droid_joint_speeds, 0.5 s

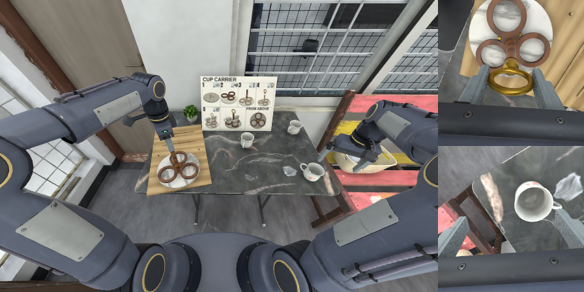R joints -14 10 -48 90 -10 73 -6, 372 -455 436, 0 0 -100, 42 91 0, 110. L joints -3 15 16 90 -23 83 -41, 435 191 485, 0 0 -100, 89 45 0, 53. Torso joints 355. Base. Head 0 48. Camera 51 -1 897, 67 0 -75, 0 -100 0

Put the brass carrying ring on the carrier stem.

[0.00, 0.00, 0.00, 0.00, 0.00, 0.00, 0.00, 0.00, 0.10, 0.01, 0.13, 0.00, -0.03, 0.01, -1.12, 0.41, 0.000, 0.000, 0.000, 0.000, 0.00, 0.00]
